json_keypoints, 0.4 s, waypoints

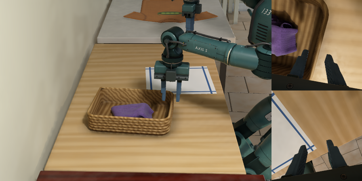R 387 -166 154, 0 0 -100, -30 -95 0, 42. L 476 362 92, 2 0 -100, -100 10 -2, 36. Base. Camera 507 1676 758, 6 -90 -44, -100 -6 -2
{"right": {"points": [387.7, -165.9, 273.5, 396.5, -136.5, 153.5, 377.9, -195.2, 153.5]}, "left": {"points": [474.2, 362.4, 211.6, 448.2, 364.7, 91.2, 504.0, 359.3, 92.1]}, "base": [0.0, 0.0, 0.000]}

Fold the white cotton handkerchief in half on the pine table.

{"right": {"points": [394.9, -155.5, 263.2, 410.1, -130.8, 143.2, 378.5, -180.1, 143.3]}, "left": {"points": [473.4, 346.4, 226.7, 446.4, 347.9, 106.5, 502.3, 344.3, 107.0]}, "base": [0.1, 0.2, 0.000]}
